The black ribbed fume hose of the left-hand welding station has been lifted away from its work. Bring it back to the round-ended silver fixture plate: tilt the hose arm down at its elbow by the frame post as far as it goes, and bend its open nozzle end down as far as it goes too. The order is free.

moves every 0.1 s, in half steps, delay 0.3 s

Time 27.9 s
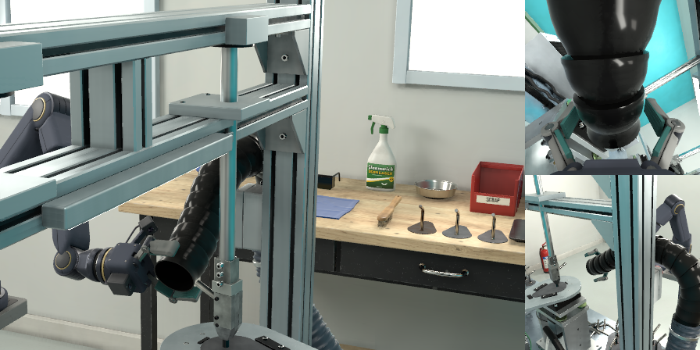C513 R473614566590489457470415458096e405564638

hold
hold
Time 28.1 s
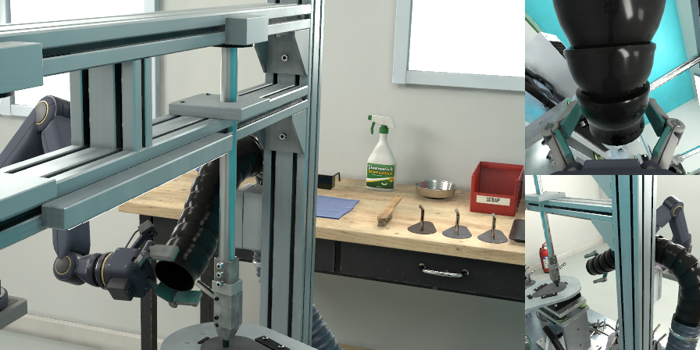C513 R474615566590489457469415457096e407565637

R503504503
R503506506
R503506506507500499500
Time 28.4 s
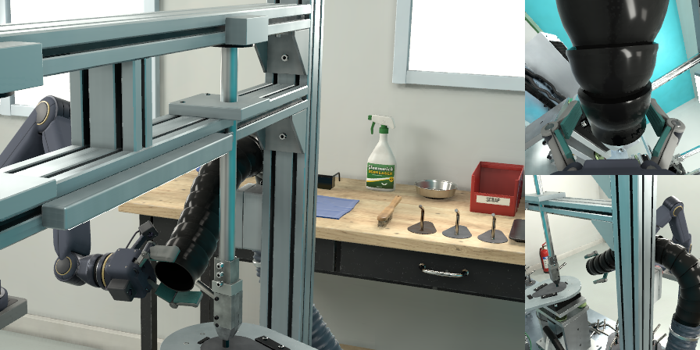C513 R474615566590489457469415457096e407565637

R501506504513500496500
R499502501510500496500
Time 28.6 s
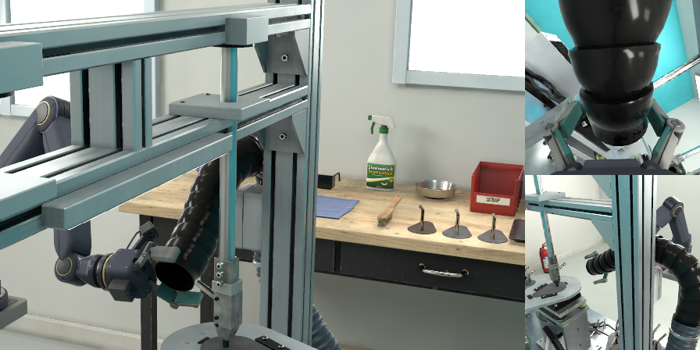C513 R474616567590489457469415457096e407565637

hold
hold
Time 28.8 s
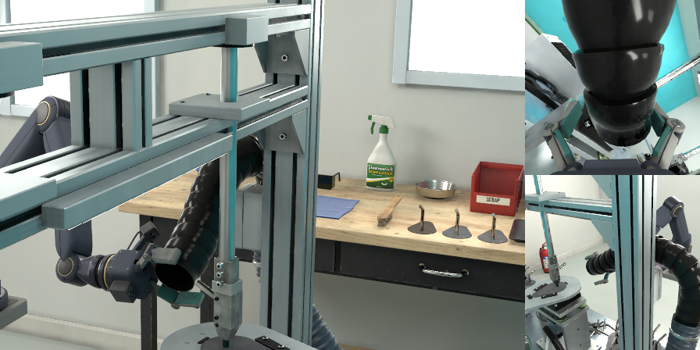C513 R474617567590490457468417454096e407565637

R500502500
R500502500503500500500
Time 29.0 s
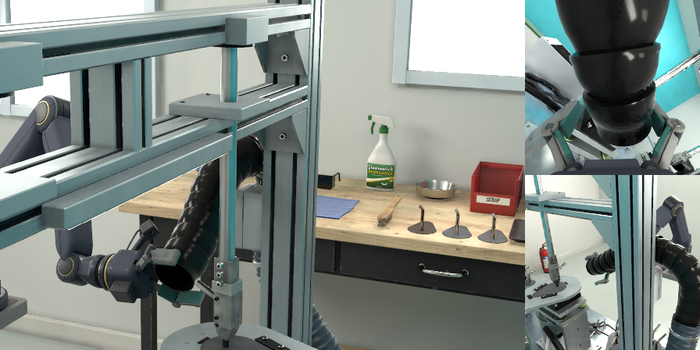C513 R474617567589490457467419452096e407565637

R501504501508500497500
R501506504514500494500
R500508503511500497500
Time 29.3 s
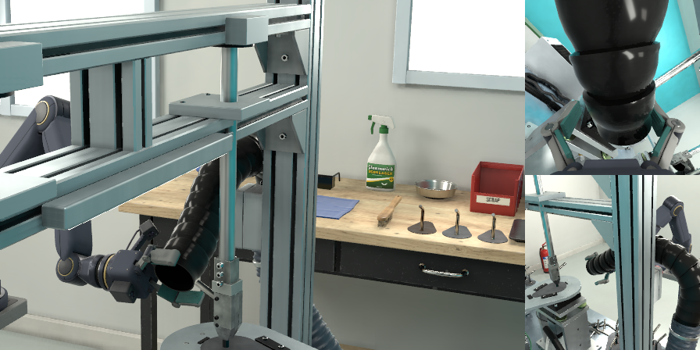C513 R474617567589490456467419452096e407565637

hold
hold
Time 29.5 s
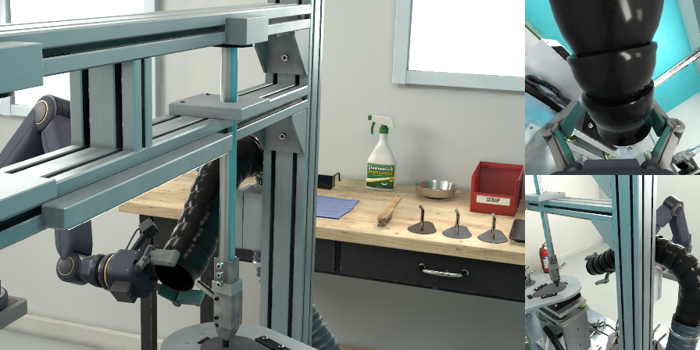C513 R474617568589490456466421449096e407565637

R501508501501500499500
hold
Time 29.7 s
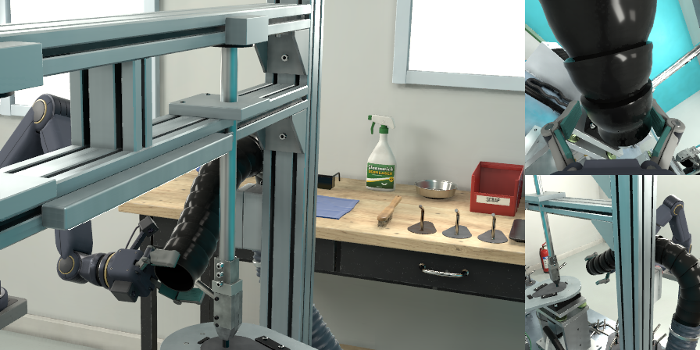C513 R474617568589491456466423446096e406564637

hold
R501512501
R500514503
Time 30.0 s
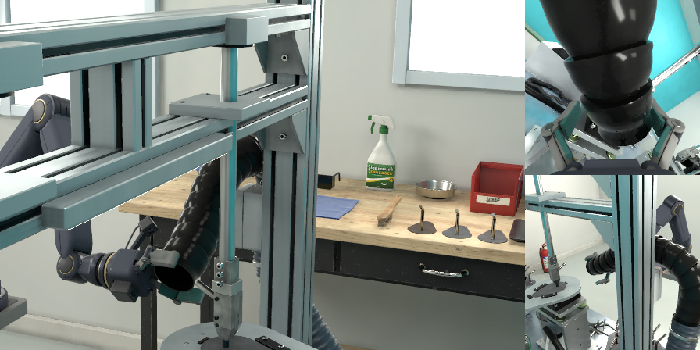C513 R474617568589491456465423446096e406564637

hold
R501514504
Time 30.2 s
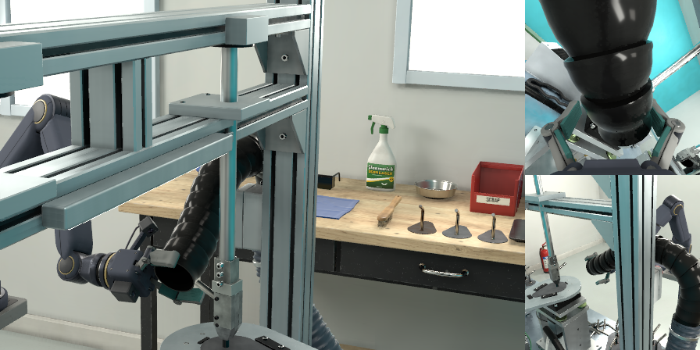C513 R474617568589490456465423447096e406564637

hold
hold
R501516504
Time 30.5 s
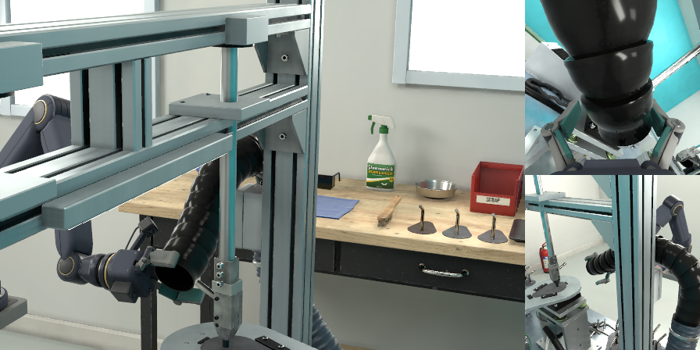C513 R474617568589490456465423447096e406564637

R503520503
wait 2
R503520506
hold
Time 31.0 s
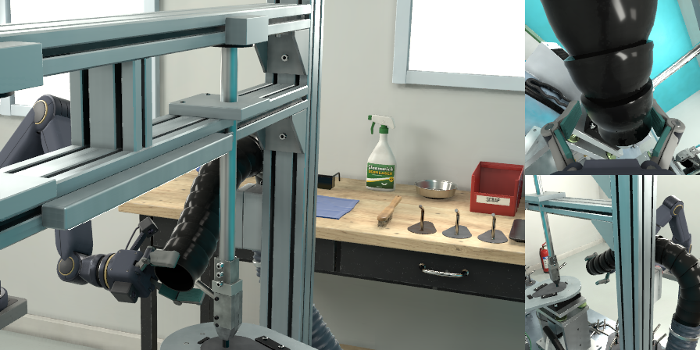C513 R474617568589490456465423447096e406565637

R501518504
R500508500496500504500
R497498494487500507500
R497488492484500504500
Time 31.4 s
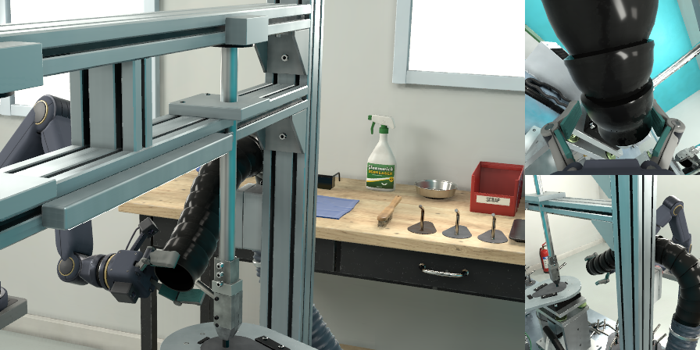C513 R474617567589490456465423447096e406565637

R494480492483500503500
R501476510489500503500
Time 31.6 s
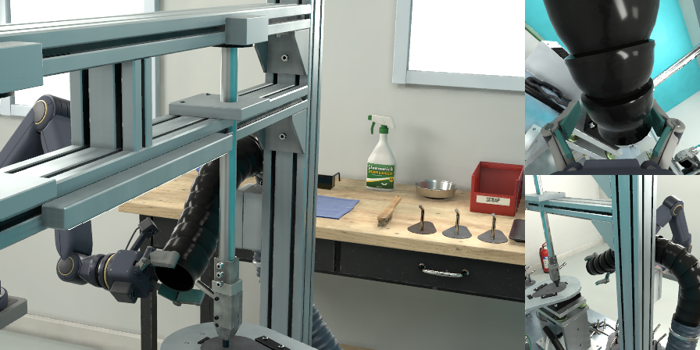C513 R474617567589491456467421449096e406565637

R513474532493500501500
R517474545
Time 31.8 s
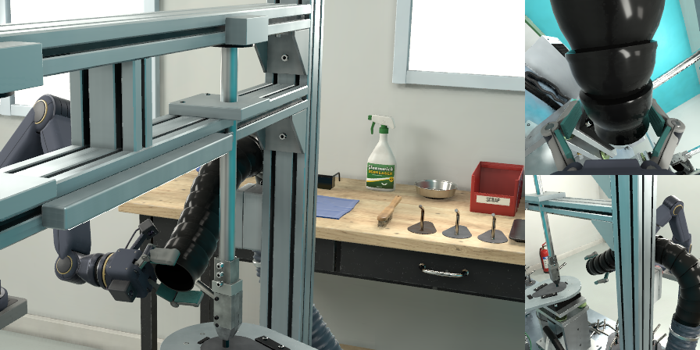C513 R474616566590490457469417453096e406565637

R515474548500500500500
R515470551506500497500
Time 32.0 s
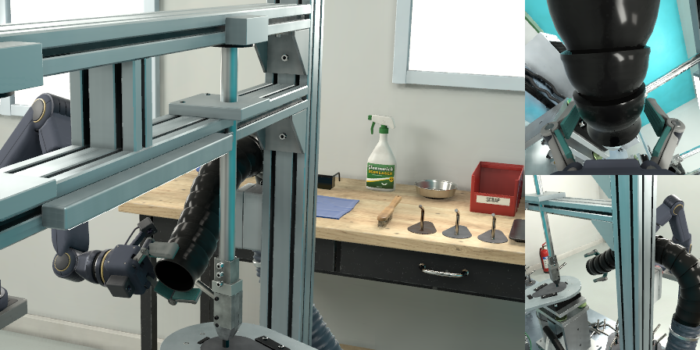C513 R474613567590490457470415457096e405563638

R517468554510500496500
R517468548511500497500
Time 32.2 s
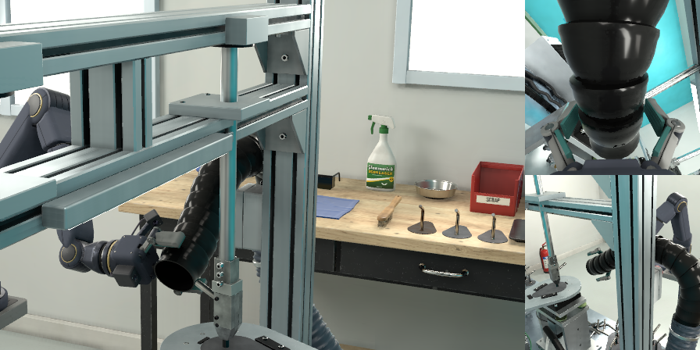C513 R476610572590489457470414459096e402561641

R514470539510500496500
R510478530507500496500
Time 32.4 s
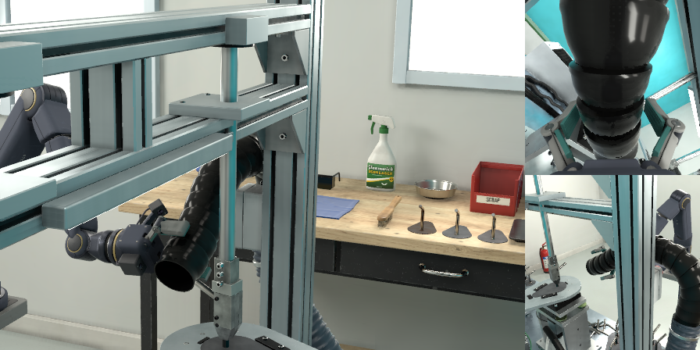C513 R477607578590489457469415457096e398559644

R507486521504500499500
R506494511
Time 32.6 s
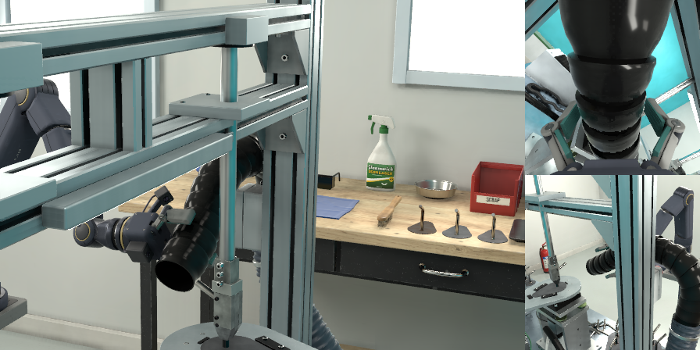C513 R479604583589490456468417454096e393556647

hold
R500500500
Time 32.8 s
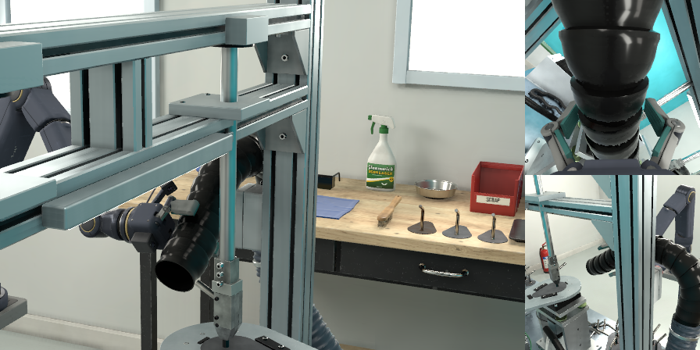C513 R480601586589490456467419451096e391555648

R499500499500500500470
hold
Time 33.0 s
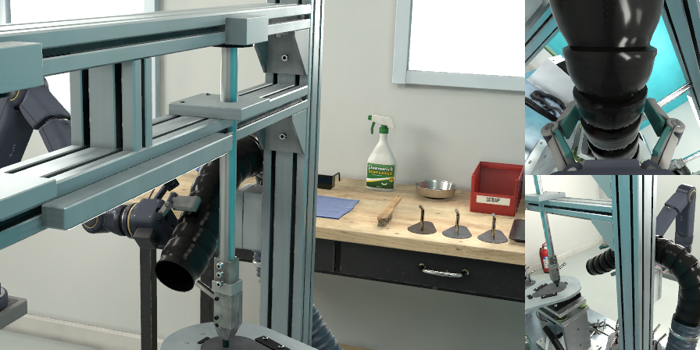C513 R481600588589490456467420451096e390554648

R500500500
hold
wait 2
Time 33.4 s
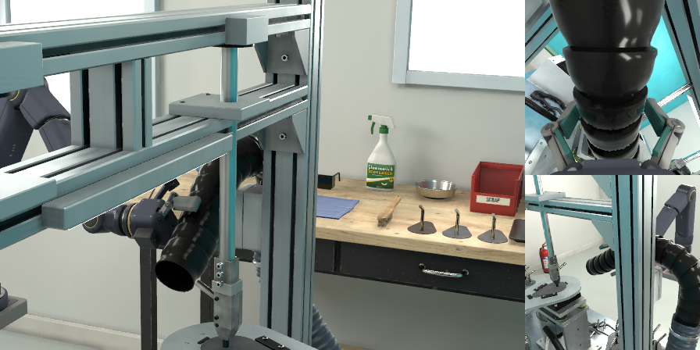C513 R481600588589490456467420451096e390554648

hold
hold
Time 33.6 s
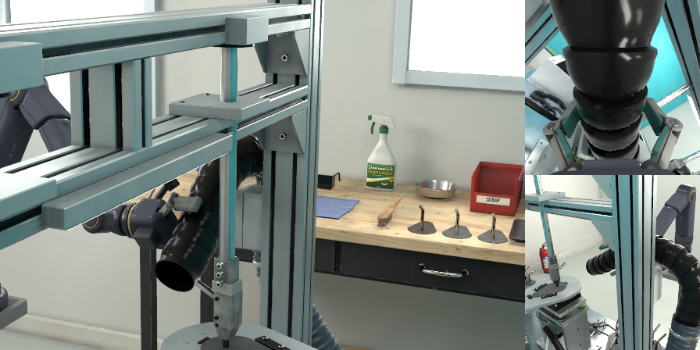C513 R481600588589490456467420451091e390554648

hold
hold
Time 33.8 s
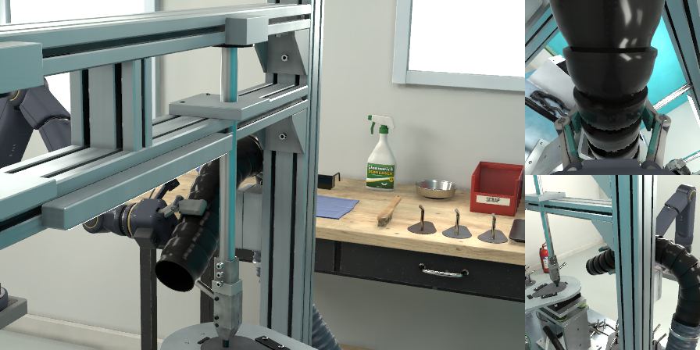C513 R481600588589490456467420451075e390554648

R499498499500500500494
hold
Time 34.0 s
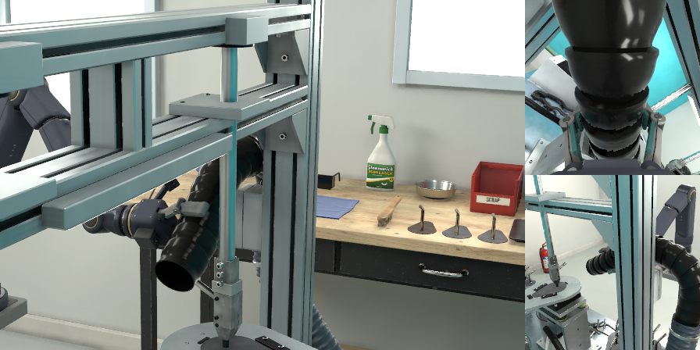C513 R481601588589490456467420451071e390554648

hold
hold
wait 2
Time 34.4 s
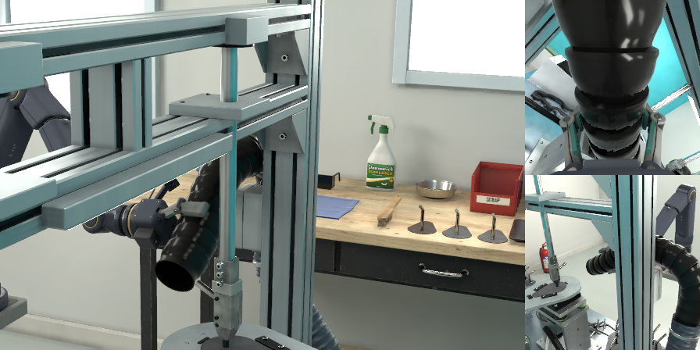C513 R481601588589490456467420451071e389554648

hold
R504500499501496499500
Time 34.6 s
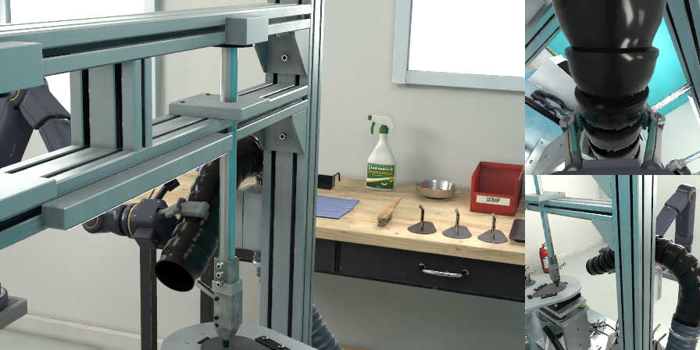C513 R481601588589490456467420451071e389554648

R510502499500492497500
R514504497501490499500
R514504497501492499500
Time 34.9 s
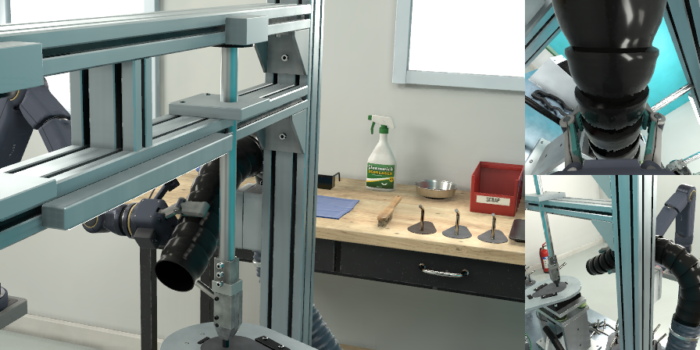C513 R481601588589491456467419450071e389554648

R510504499501494499500
hold
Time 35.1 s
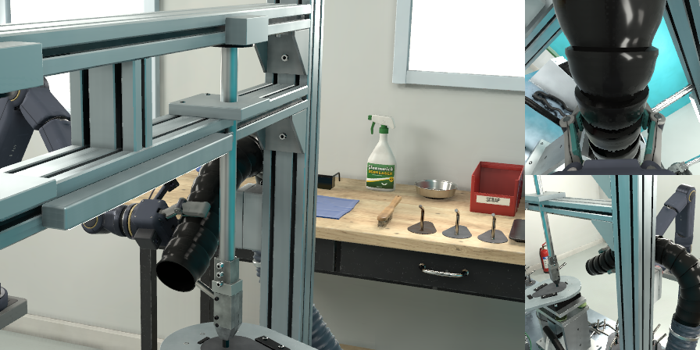C513 R482601588590490459468419450071e390555648

hold
R501502499500500500500
